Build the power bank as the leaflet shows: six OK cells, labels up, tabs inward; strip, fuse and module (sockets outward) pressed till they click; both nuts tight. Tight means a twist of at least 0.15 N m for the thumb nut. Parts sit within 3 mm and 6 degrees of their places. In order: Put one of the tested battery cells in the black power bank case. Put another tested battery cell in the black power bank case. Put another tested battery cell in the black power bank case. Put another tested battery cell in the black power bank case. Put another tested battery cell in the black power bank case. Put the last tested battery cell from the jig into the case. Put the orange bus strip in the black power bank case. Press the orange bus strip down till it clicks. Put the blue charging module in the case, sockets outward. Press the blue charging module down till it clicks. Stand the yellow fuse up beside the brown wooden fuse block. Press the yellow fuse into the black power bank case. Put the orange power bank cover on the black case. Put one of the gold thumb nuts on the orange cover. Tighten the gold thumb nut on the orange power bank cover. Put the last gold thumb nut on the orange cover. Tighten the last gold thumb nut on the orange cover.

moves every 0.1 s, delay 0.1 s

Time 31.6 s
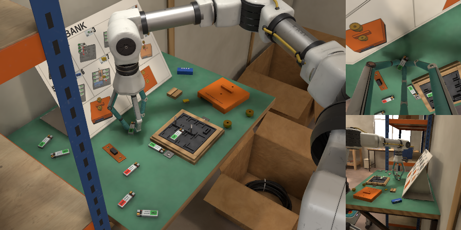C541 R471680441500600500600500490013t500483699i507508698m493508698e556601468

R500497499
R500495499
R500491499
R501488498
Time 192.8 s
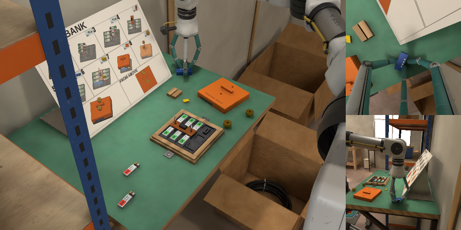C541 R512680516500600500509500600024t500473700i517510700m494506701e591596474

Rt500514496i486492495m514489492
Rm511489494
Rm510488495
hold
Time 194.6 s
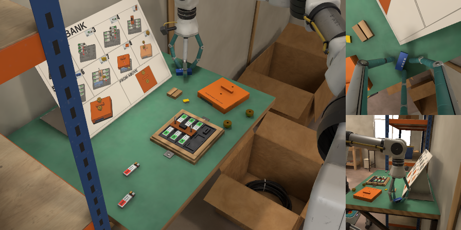C541 R512680516500600500509500600044t500464699i522513699m481514700e591596474

Rt500504500
Rt500504500i501501500
hold
hold
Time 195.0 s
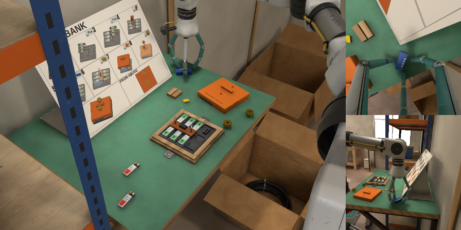C541 R512680516500600500509500600050t500467700i527515700m473516699e591596474

R501498498500501500500
R501498497500503500500
R502498497500506500500
R502498496500508500500
R502498496500511500500
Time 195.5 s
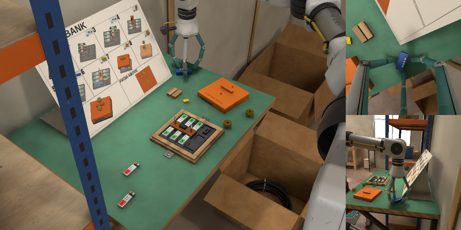C541 R513680516500600500513500599050t500468700i527516699m473516699e591596474

R503498495500514500500
R503498495500515500500
R504499495500516500500
R503499495500515500500
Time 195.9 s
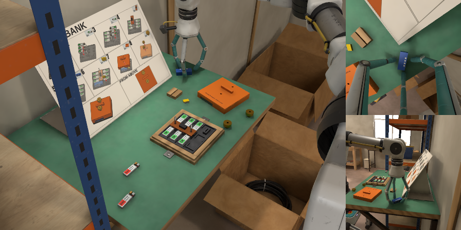C541 R513679515500600500527500596050t500468700i527516699m473516699e592596474

R503498495500513500500
R502498496500509500500
R502498497500506500500
hold
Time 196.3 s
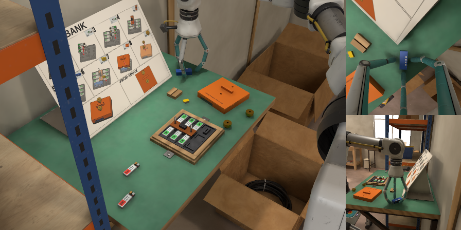C541 R514679514500600500540500592050t500468700i527516699m473516699e594596474

R501498498500502500500
hold
R500498498
hold
hold
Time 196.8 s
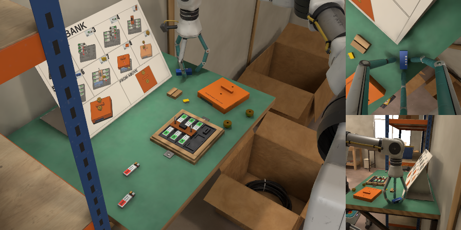C541 R514679514500600500542500591050t500468700i527516699m473516699e594596474

Rt500505500i496498500m504497500
hold
Rt500505500i496497500
Rt500505500i496497500m504498500
Rt500505500i496498500m504498500
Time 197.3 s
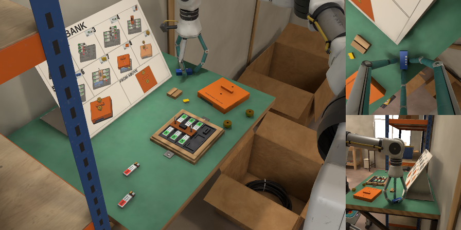C541 R514679514500600500542500591039t500474699i523513699m477513699e594596474

Rt500505500i496498500m504498500
Rt500505500i496498500m504498500
Rt500505500i496498500m504498500
Rt500505500i496498500m504498500
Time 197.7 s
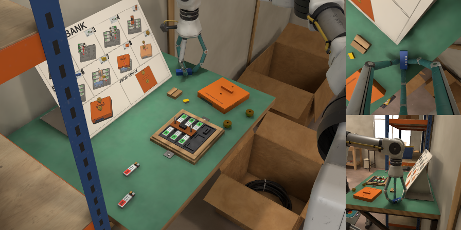C541 R514679514500600500542500591027t500481699i518510699m483510699e594596474

Rt500501500i500499500m504497500
Rt500503499i496497499m503498499
Rt500507498i491494497m508495497
Rt500512496i485492494m512493495
Rm512493495
Ri486491495
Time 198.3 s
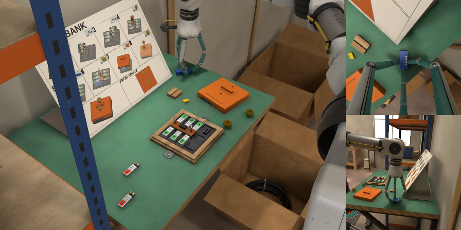C541 R514679514500600500542500591022t500484699i516510699m485509699e594596474

Ri487491495
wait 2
R501497498
R501496498
R501492499
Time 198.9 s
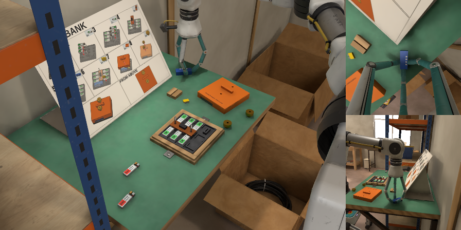C541 R514679514500600500542500591021t500484699i516510699m486509699e594596474

R501489499e499494499
R501486498e500495499
R501483497i487490495m512494496e500493499
R502482493500501500500
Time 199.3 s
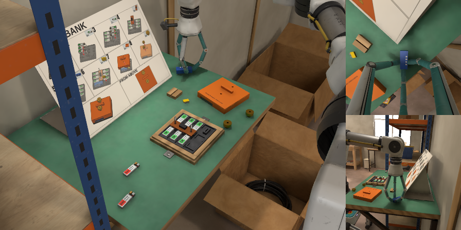C541 R514677514500600500542500591021t500484699i516510699m486509699e594595474

R503482489500504500500
R504483482500510500500
R505484476500517500500
R506486470500522500500
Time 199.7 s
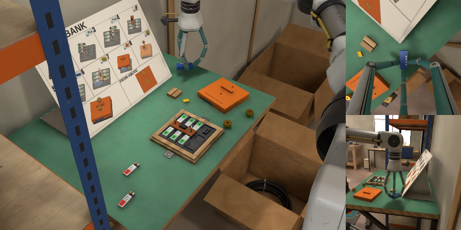C541 R515672511500600500545500589021t500484699i516510699m486509699e596592474

R506486466500524500500
R506487465500525500500
R506487465500525500500
R506486465500525500500
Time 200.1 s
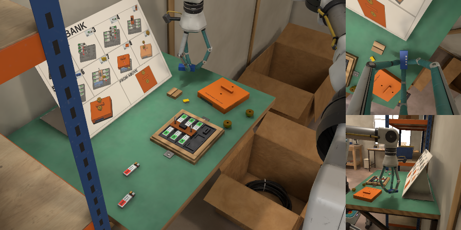C541 R517668502500600500566500576021t500484699i516510699m486509699e602591473

R506486466500525500500
R506487465499525500500
R506490465499525499500
R505492465499525499500
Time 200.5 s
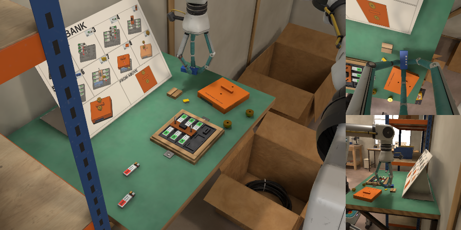C541 R518664492500600500584500555021t500484699i516510699m486509699e606591473

R504494464500525499500e506498499
R504496464500525500500e507496498
R504497464500525500500e508499499
R505498464499525500500e506500499
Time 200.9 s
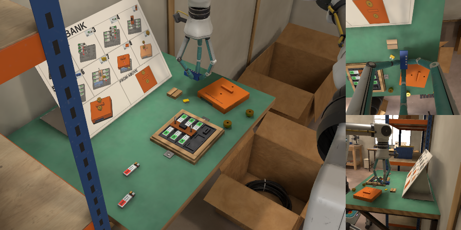C541 R519663481500600500595500530021t500484699i516510699m486509699e608590472

R504498465499525500500
R505498464499525500500
R505498464500525500500
R505498464500525500500
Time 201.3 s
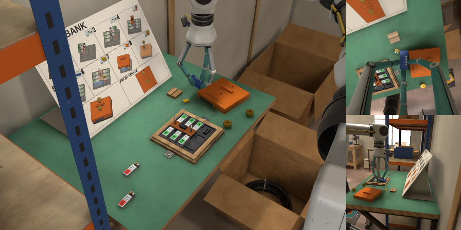C541 R521662471500600500600500507021t500484699i516509699m486509699e610590472

R504498464500525499500
R503498464500525499500
R503498465499525500500
R503498465500525500500e498495499
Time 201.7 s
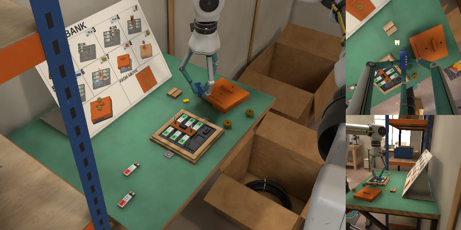C541 R522662461500600500598500480021t500484699i516509699m486509699e610589472

R503498465500526500500
R501498464500525500500
R499499462499525500500
R496501461499525500500
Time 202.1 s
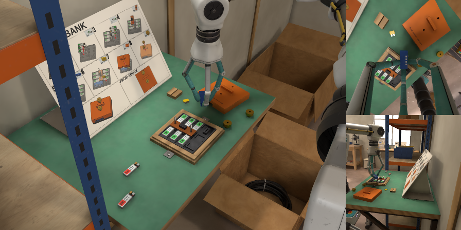C541 R523662449500600500587500451021t500484699i516509699m486509699e608587472

R493502460499525500500
R489503460500525500500
R487503459500525500500
R487504460500525500500i487489495m511493496e470487498
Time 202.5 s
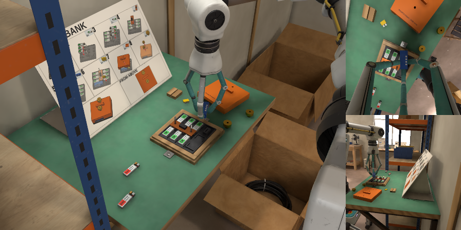C541 R521663437500600500571500429021t500484699i516509699m486509699e602585472

R487505461500525500500
R489506466499522500500
R491507472499517500500
R493509481
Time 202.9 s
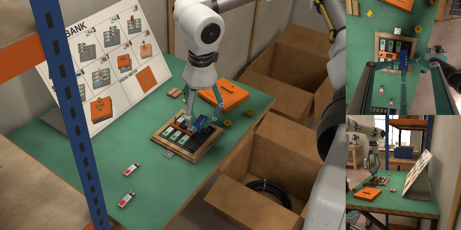C541 R516664425500600500549500413021t500484699i516509699m486509699e591580471

R496510489500505500500
R497511495
R498511498
R499511499
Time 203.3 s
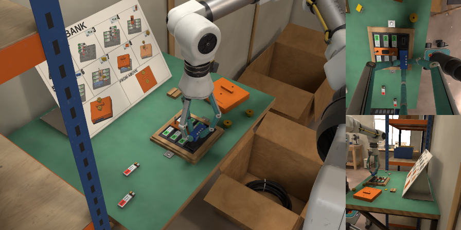C541 R515667421500600499542499409021t500484699i516509699m486509699e586580471

R499511499
R499510499
R499509499
R499506499
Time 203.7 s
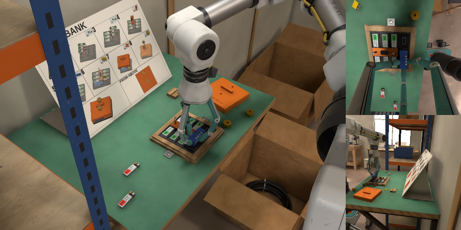C541 R514671421500600499541499409021t500484699i516509699m486509699e585581471

R500504499t501510497i486491495m510493497
hold
hold
hold
